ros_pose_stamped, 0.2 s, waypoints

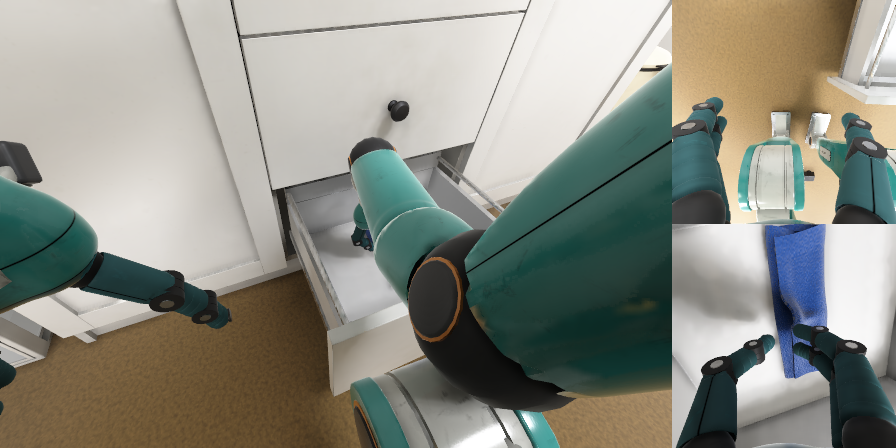R 492 -265 163, 7 -21 -97, -18 -96 20, 20, tips 0 -19 146, 12 18 147, -12 17 146. L 298 95 415, 0 0 -100, -1 -100 0, 126, tips 0 75 145, 12 -74 147, -12 -74 147. Camera 164 -30 626, 65 -26 -72, -37 -93 0
right_pose: {position: {x: 0.4917, y: -0.2650, z: 0.1632}, orientation: {x: 0.990, y: -0.084, z: 0.045, w: 0.104}}
right_gripper: {position: 0.0196}
right_thumb: {thumb_x: 0.0000, thumb_y: -0.0189, thumb_z: 0.1456}
right_index: {index_x: 0.0115, index_y: 0.0180, index_z: 0.1466}
right_middle: {middle_x: -0.0115, middle_y: 0.0175, middle_z: 0.1464}
left_pose: {position: {x: 0.2978, y: 0.0954, z: 0.4150}, orientation: {x: -1.000, y: 0.003, z: 0.001, w: 0.001}}
left_gripper: {position: 0.1261}
left_thumb: {thumb_x: 0.0000, thumb_y: 0.0751, thumb_z: 0.1454}
left_index: {index_x: 0.0115, index_y: -0.0740, index_z: 0.1465}
left_middle: {middle_x: -0.0115, middle_y: -0.0740, middle_z: 0.1465}

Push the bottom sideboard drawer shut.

right_pose: {position: {x: 0.4927, y: -0.2654, z: 0.1623}, orientation: {x: 0.990, y: -0.085, z: 0.044, w: 0.108}}
right_gripper: {position: 0.0200}
right_thumb: {thumb_x: 0.0000, thumb_y: -0.0197, thumb_z: 0.1454}
right_index: {index_x: 0.0115, index_y: 0.0184, index_z: 0.1468}
right_middle: {middle_x: -0.0115, middle_y: 0.0176, middle_z: 0.1464}
left_pose: {position: {x: 0.2979, y: 0.0953, z: 0.4151}, orientation: {x: -1.000, y: 0.003, z: 0.001, w: 0.001}}
